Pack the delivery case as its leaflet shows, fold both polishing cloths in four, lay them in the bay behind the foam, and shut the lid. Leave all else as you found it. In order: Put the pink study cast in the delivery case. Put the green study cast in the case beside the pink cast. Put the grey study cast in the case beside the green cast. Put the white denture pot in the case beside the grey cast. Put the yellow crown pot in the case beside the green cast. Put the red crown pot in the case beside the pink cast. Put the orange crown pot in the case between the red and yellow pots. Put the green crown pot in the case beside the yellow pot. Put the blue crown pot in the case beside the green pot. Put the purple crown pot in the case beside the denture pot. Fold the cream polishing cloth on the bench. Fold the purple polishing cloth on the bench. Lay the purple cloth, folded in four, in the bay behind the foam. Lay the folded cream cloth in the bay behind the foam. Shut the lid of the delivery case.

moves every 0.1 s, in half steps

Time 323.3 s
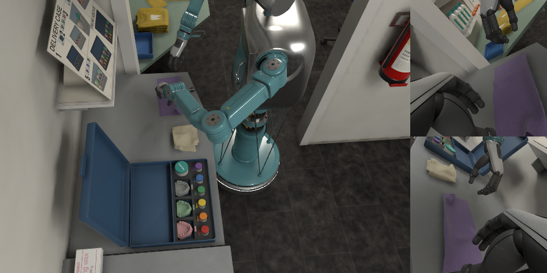C557 R477840570496600495445494417036t515521624i521572625m504572626e518781660 L465840515496600505559506419036t515479624i521428625m504427625e519774434

L492500500
R500500500
L500500500500500500500
hold
L500500500
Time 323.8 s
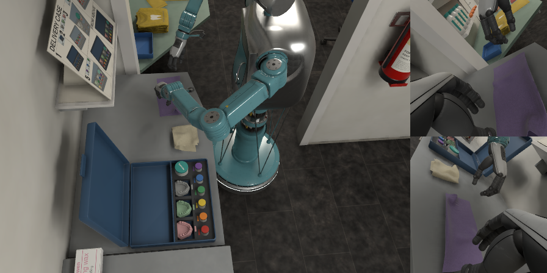C557 R477840570497600496447495416036t515521624i521572625m504572626e516781659 L465840515497600504557505418036t515479624i521428625m504427625e517773435

R500500500500498500500 L500502500500502500500
R501502496500492500500 L496502507498506501500
R501502489500484500500 L492502515498512501500
R504504478501476498500 L487504525496518499500
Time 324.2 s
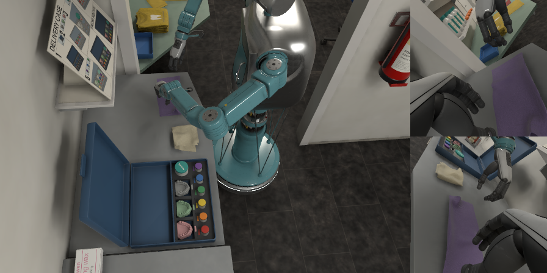C557 R478840568497600496454495411036t515521624i521572625m504572626e515780659 L464840517497600503552504415036t515479624i521428625m504427625e516773436

R504506472503470497500 L482508531496522499500
R505510467504468499500 L481512535496524499500
R503514463504468499500 L484516536496524499500
R502516460502466499500 L485518540498524499500
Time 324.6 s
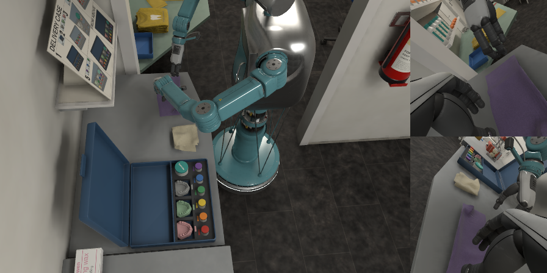C557 R478843561500600498476498403036t515521624i521572625m504572626e509780652 L460843524498600500536501407036t515479624i521428625m504427625e510774445

R501518456502466499500 L488520541499524496500
R499520450502468499500 L490520543499524496500
R500520444502468501500 L493520544499522496500
R500522439501470504500e470510436 L494524542501520496500
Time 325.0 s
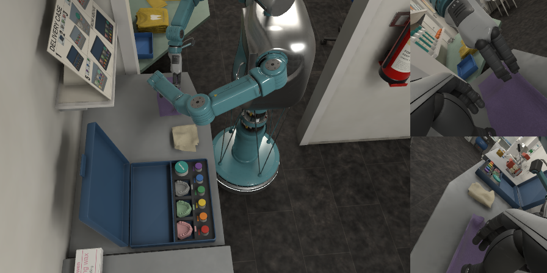C557 R478847550500600500500500400036t515521624i521572625m504572626e502783641 L458848534502600500520499402036t515479624i521428625m504427625e505779456

R499524442500474506500 L497528539502518493500
R496534453500480508500 L500536527502512493500
R496542468500488506500 L500542513
R499540484499494504500 L499538504
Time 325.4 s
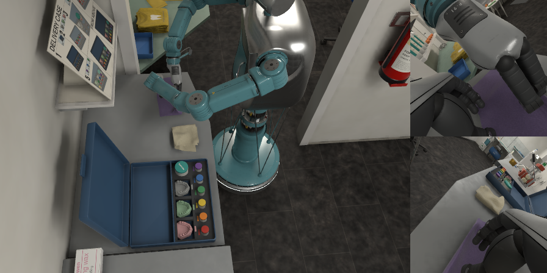C557 R478854541495600500513500401036t515521624i521572625m504572626e499786629 L458855538506600500513500401036t515479624i521428625m504427625e504786465

R500532494 L499526502498500501500
R500518500 L500514500
hold
hold
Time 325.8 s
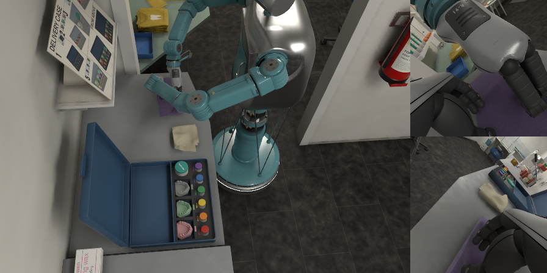C557 R477858541495600499513500401036t515521624i521572625m504572626e499789628 L458858538505600500513499401036t515479624i521428625m504427625e504788467

R500500500
hold
R500506500 L500504500
R500512500 L500510500
R500514500 L500514500
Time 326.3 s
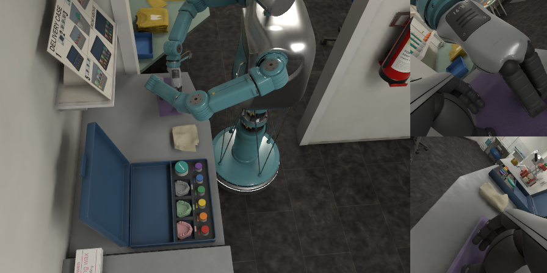C557 R477859541495600499513500401036t515521624i521572625m504572626e500790628 L458859538505600500513499401036t515479624i521428625m504427625e504788467

R500514500 L500514500
R500510500 L500512500
R500510500 L500510500
hold
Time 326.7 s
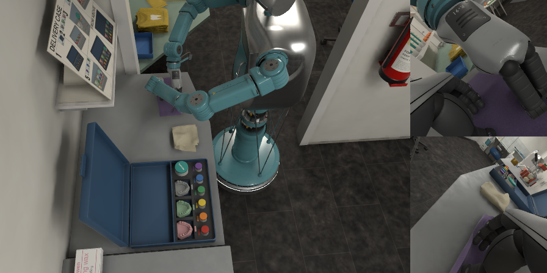C557 R477860541494600499513500401036t515521624i521572625m504572626e500790627 L458860539505600500513499401036t515479624i521428625m504428624e505789468

R499508502 Lm500499501
Lt500499500
R501506502 L499508498
Rt499501500 Lt500498500
Rt499502500i501502501
L499506498i500498501m500498502
R499508502
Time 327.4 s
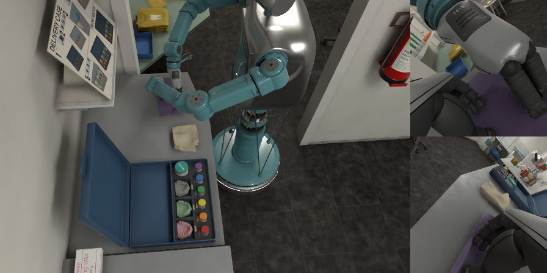C557 R477860541494600499513500401035t515522624i521572626m504572626e500790627 L458860539505600500513499401035t515479624i521428626m504429625e505789468

Lm499497502
R501508502 Lt499499500
Ri500502500
hold
Rt500504500i500497500m500496500 Lt500497500i500505500m500502501
Rt500506500i500495500m500494500 Lt500495500i500507499m500505500
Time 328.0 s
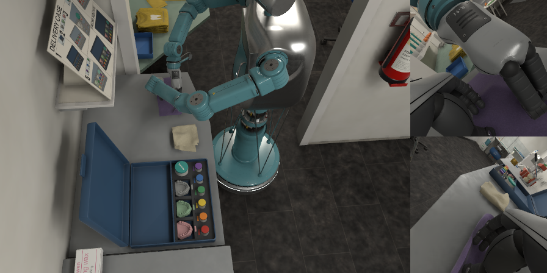C557 R477860541494600499513500401033t515523625i521571626m504570626e500790627 L458860539505600500513500401032t515477624i521430626m504430626e505789468

Rm500494500 L501508498500500500500i500508499m500505500
Rt501506500i500494500m500494500 L501508496t500495500i500507500m500505500
R501506502t501505500i500494500m500494500 Lt500496500m500505500
Rt501506500i500494500m500494500 Lt500496500i500505500m500505500
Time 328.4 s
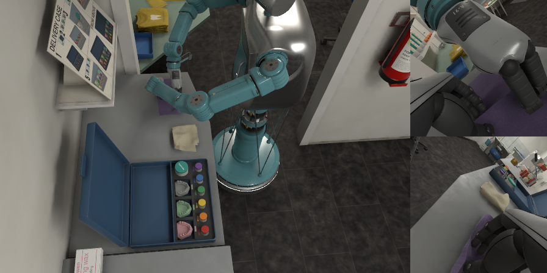C557 R477860540494600499513500401021t515528625i521566626m504563626e500790627 L458860539505600501513500401020t515472624i521437626m504437625e505789468

Rt500506500i500493500m500494500 Lt500495500i500507499m500505500
Rt500506499i500493499m500494499 Lt500495500i500507500m500505501
R499508504t500506499i500492499m500493499 Lt500495500m500504500
Rt500506499i500493499m500494499 Lt500494500i500506500m500505500
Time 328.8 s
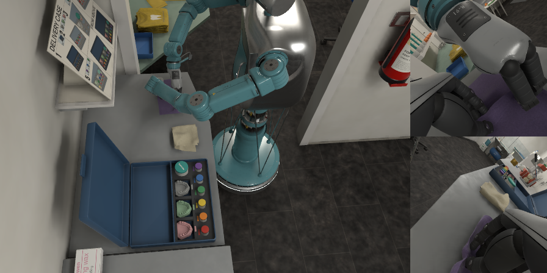C557 R477860540494600499513499401008t515534624i521560626m504555625e500791627 L458860539505600501513500401010t516468625i521444626m504442625e505789468

Ri500494500m500495500 L501510498t499494499i500507499m500505500
Rt501504500i500499500m500495500 Lt499495499i500508499m500505500
Rt501504500m500495500 L501508498t499498499i500503499m500505500
Rt501504500i500501499m500495500 Lm500505500
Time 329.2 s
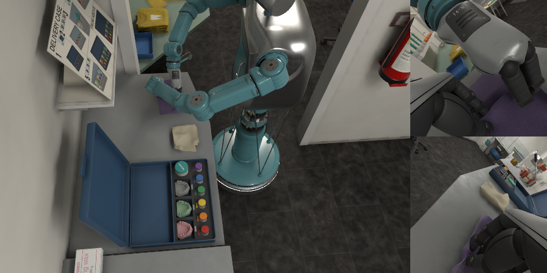C557 R477860541494600499513499401002t515537625i521558626m503550626e500791627 L458860539505600501513500401007t515469625i522446626m504448625e505789468

Rt500506500 Lm500505500
Lt500496499i500503499m500503500
Rt501505498i500496499 Lt500492498i499506498m500501499
Rt501509497i500493499m501495498 Lt501488497i499508497m500501498
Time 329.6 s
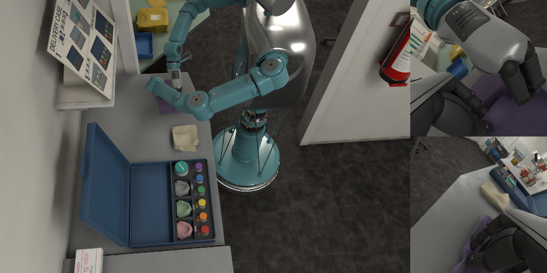C557 R477860541494600499513500401001t515538625i521559625m503550627e500790627 L458860539505600501513500401005t515469625i521447626m504450625e505789468

Rt502512496i499491498m501494497 Lt501486496i499509497m500502498
R501508502m501494497 L499508498
R501508502499500498500t501512496
hold
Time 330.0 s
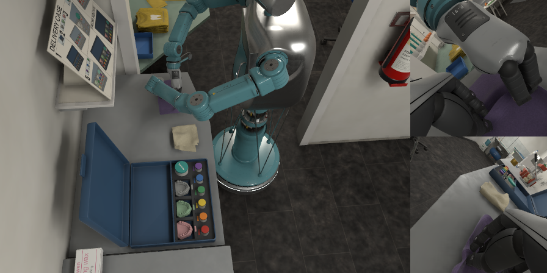C557 R477860541495600498513499401000t515538625i521555625m503549627e500791627 L458860539505600500513500401001t515466624i521450625m504450624e505789468

hold
R501498502502500499500 L499498498
R501488502 L499488498499500498500
R501476502502500499500 L499474498
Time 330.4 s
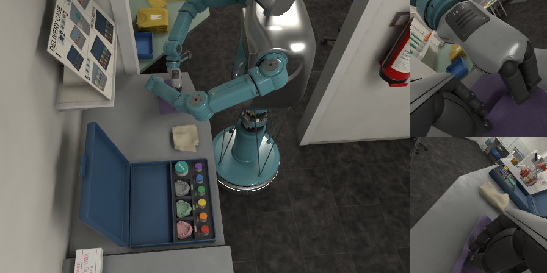C557 R477859541495600499513500401000t515538625i520555625m503549627e500790628 L458859538506600500513499401001t515466624i521450625m504450625e505789467

R500464500 L499464498
R500460500 L499460498
R500460500498500499500 L499460498
R500460500 L499460498498498499500
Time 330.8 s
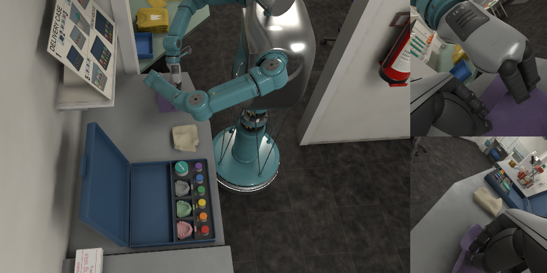C557 R477850541495600499513499401000t515538625i520555625m503549627e499786629 L458850538506600500513499401001t515466624i521450625m504450625e504785465

R499460498498500499500 L499460498496500499500
R499460496496500499500 L499460498496500499500
R501460498496500499500 L499460498496500499500e492468494
R501460496496500499500 L501460496496502499500
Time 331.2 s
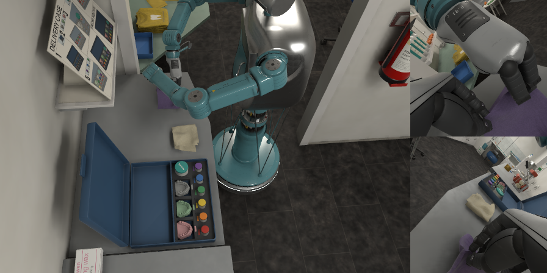C557 R477841540496600496513497401000t515538625i520555625m503549627e498783631 L458842537506600496513496401001t515466624i521450625m504450625e502779463

R500460492494500500500e495482506 L500460494493502498500
R501462489491502499500e498484507 L500460492491502499500
R500464487489502497500 L501462491489504497500
R502464487487502498500 L503462489487504498500
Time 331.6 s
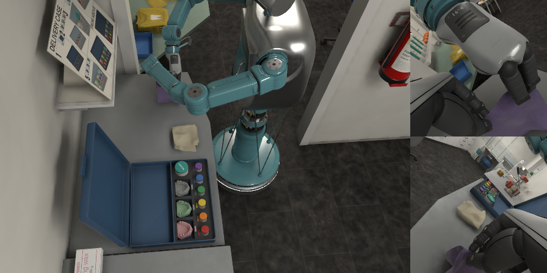C557 R477834538496599490512491401000t515538625i520555625m503549627e498780633 L458834536507599491511490401001t515466624i521450625m504450625e501773463

R504466484485502498500 L502464487485504498500
R503472482480504498500 L501472483480504498500
R502478480479502498500 L502480480479506498500
R502490480479502498500 L502490480478504496500
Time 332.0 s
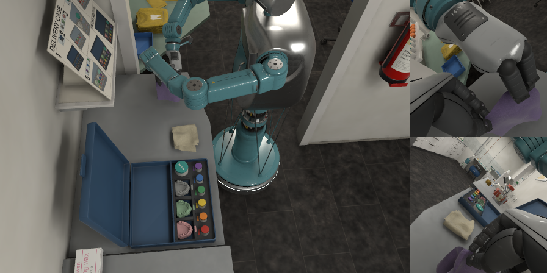C557 R478828534497597477510478403000t515538625i520555625m503549627e499782634 L459828532507597477508477403001t515466624i521450625m504450625e500766465

R502500479479502498500 L502498480478504496500
R502504479476502497500 L500502481477504499500
R502504480477500499500 L501504483477504499500
R502504485483500499500 L502504487483502499500
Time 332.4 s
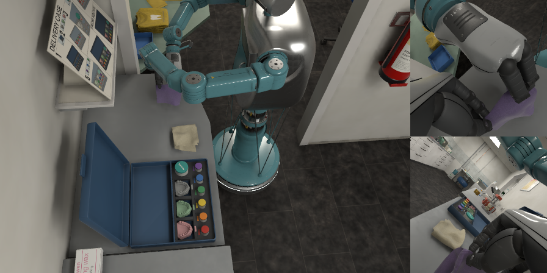C557 R478828528498592460509461409000t515538625i520555625m503549627e502789635 L459828527508591460504460409001t515466624i521450625m504450625e498763469

R501504489487500500500 L501504489487500500500
R500502494 L500502494494500500500
R501502498
hold
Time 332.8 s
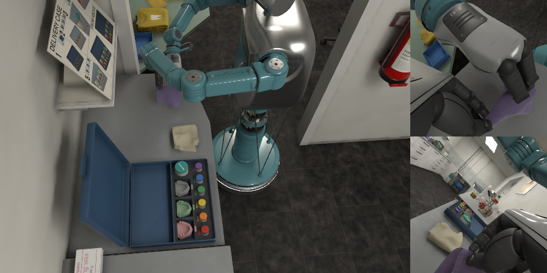C557 R478828527498590457509457410000t515538625i520555625m503549627e503792634 L459828525508590457504456410001t515466624i521450625m504450625e498763470

hold
hold
hold
hold
hold
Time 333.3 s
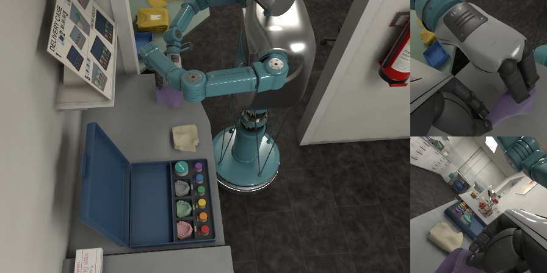C557 R478828527498590457509457410000t515538625i520555625m503549627e503792634 L459828525508590457504456410001t515466624i521450625m504450625e498763470

hold
hold
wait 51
R500500494496500499500 L500500494496502499500
R502500485491500499500 L502502485489502499500
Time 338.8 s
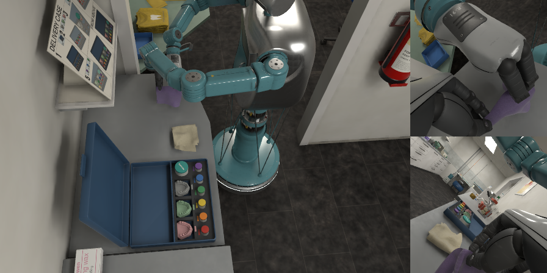C557 R479828526499589455509455411000t515538625i520555625m503549627e503792634 L460828524508589455503454411001t515466624i521450625m504450625e498763470

R501502477485502498500 L501502477483502499500e499486509
R501502470480502498500 L502502472480502498500e496484514
R501506470479500498500 L502504472479504498500
R502508472479500498500 L503510476479504498500
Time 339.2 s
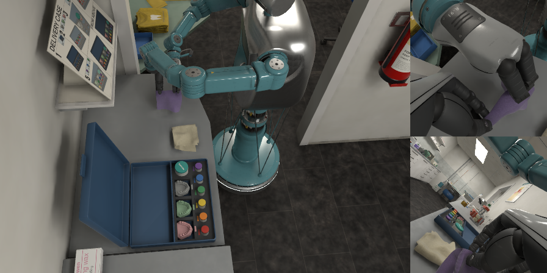C557 R479829520500582443508443418000t515538625i520555625m503549627e506800630 L460829518508581442501442419001t515466624i521450625m504450625e498760473

R502518487483502499500 L503520491483502499500
R502526501489502499500 L504528505
R502530512494500500500 L502530514496500501500
R501530516 L500528519
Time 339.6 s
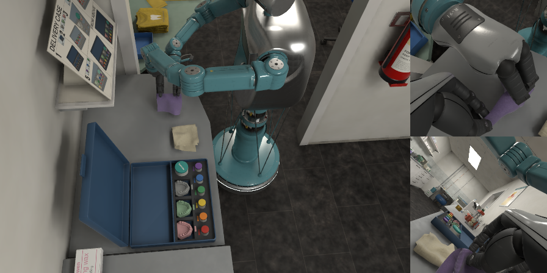C557 R479834520500578437507437423000t515538625i520555625m504549627e511807629 L460834519507577437501437422001t515466624i521450625m504450625e497762477

R503526522e514508512 L501524525
R500520527 L500520527
R499518532 L501516531
R501516531 L501516531
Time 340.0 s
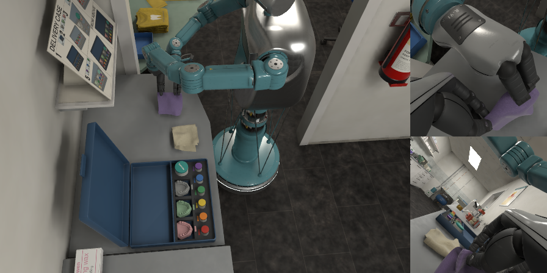C557 R479838526500578437507437423000t515538625i520555625m504549627e515809632 L461838525508577437501437423001t515466624i521450625m504450625e497766483

R501516531 L500516529
R500518529502500501500 L500518529502500499500
R500520527504500501500 L500520529504500501500
R500520527506500500500 L500520527506500500500
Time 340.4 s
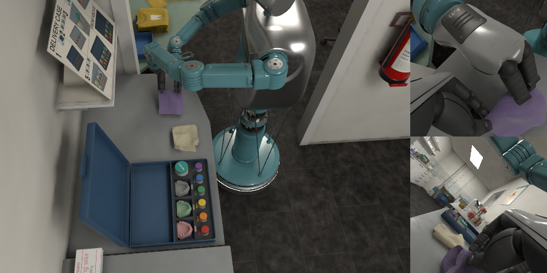C557 R480842532499579439507439421000t515538625i520555625m504549627e518810635 L461842531508579439501438421001t515466624i521450625m504450625e497769488

R500520527506500500500 L502520527508500500500
R501522525508500500500 L501520525509500501500
R501522525508500500500 L499520525509500501500e503524511
R501522525508500500500 L499522525509500501500e506532513
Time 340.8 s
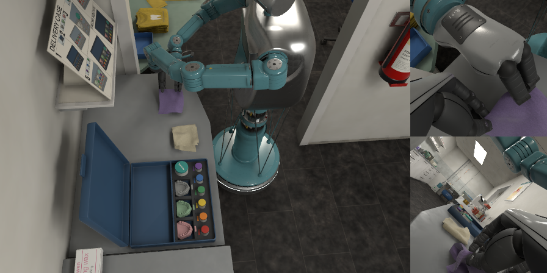C557 R480847537499582443507443418000t515538625i520555625m504549627e519810638 L461847537508582444501443418001t515466624i521450625m504450625e498773491

R501524525509500501500 L501522523509500501500e507536508
R503524524509500501500 L500522521509500501500e508534506
R503524522510502499500 L500524521509500501500e509532508
R501524523510502499500 L501524523509500501500
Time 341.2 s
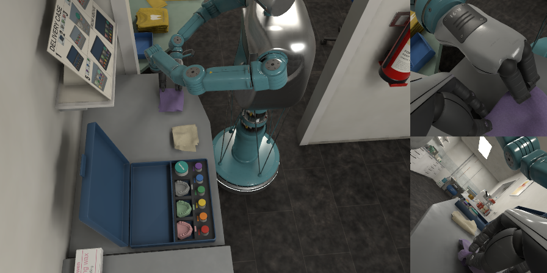C557 R480852543499586449506449414000t515538625i520555625m504549627e520809641 L461852542507586449502449414001t515466624i521450625m504450625e500780493

R501524525511500501500 L501524523511500501500
R503524522511500501500 L503522522511500501500
R501518516511500501500e495488510 L501518516511500501500
R502512512508500500500e494488508 L499514511
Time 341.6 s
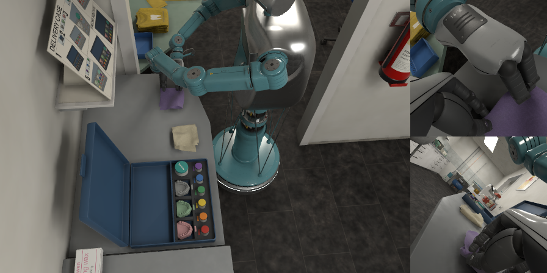C557 R480856547498589454507455411000t515538625i520555625m504549627e520807643 L461856546507589455502454411001t515466624i521450625m504450625e501784495

R500506508504500501500 L499508504504498501500
R501502502
L500500500500500500500
hold
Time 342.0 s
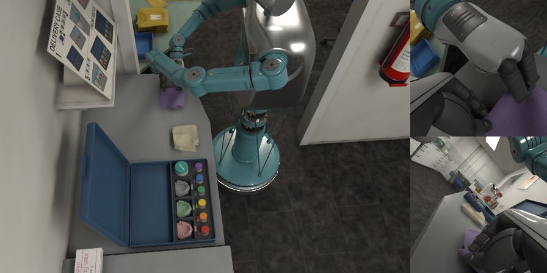C557 R480857548498590456507456410000t515538625i520555625m503549627e520806644 L461857547507590456503456410001t515466624i521450625m504450625e501784495

hold
R499490496498500501500 L499488496498500499500
R499478490496500499500 L498476492496500499500
R497466484494500500500 L498464488496500499500
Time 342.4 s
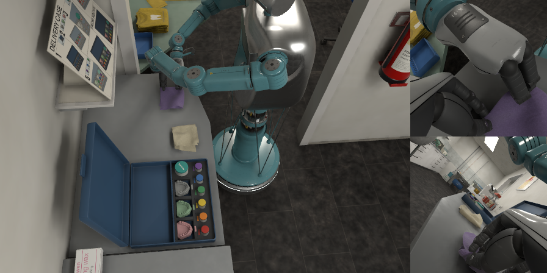C557 R480855547498589455507455411000t515538625i520555625m503549627e519806644 L461855546507589455502455411001t515466624i521450625m504450625e501783495

R499458482494500500500 L499460482494500500500
R498454480494500500500 L498456480494502500500
R500456479494500500500 L499454477
R501456477 L501454477496500499500
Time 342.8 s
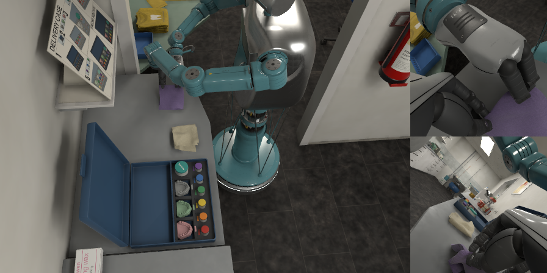C557 R480844542498587451507451413000t515538625i520555625m503549627e518804643 L461844541507587451502451413001t515466624i521450625m504450625e499778490

R501456475496500499500e480482496 L501456475496500499500
R501458475496498499500 L501456475496500499500
R500460473496500499500 L500458473496500499500
R501460470496500499500 L500460471496500499500e494470479
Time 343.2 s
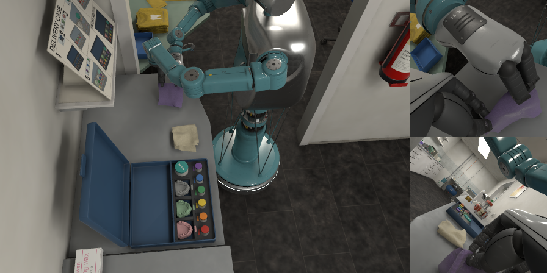C557 R480835536498586448507448415000t515538625i520555625m503549627e514801642 L461835535507586449502448414001t515466624i521450625m504450625e498774484

R501460470496500499500 L501462468495500497500
R501460468496498499500 L500464466496500499500
R502464466496498499500 L500466466496500499500
R502466464496500501500 L500466465496498499500
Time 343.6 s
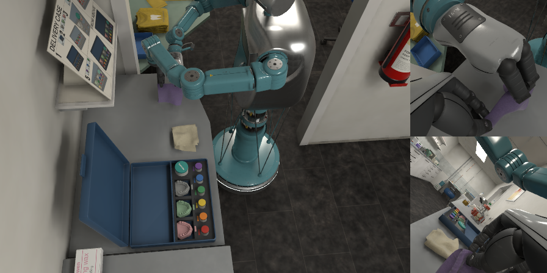C557 R480827529499584446507446416000t515538625i520555625m503549627e510799638 L461828528507584446501446416001t515466624i521450625m504450625e497768478

R502468466496500501500 L502466466496498499500
R502474472 L501474470
R502484479498498499500 L500484479498500499500
R500492487 L499492490
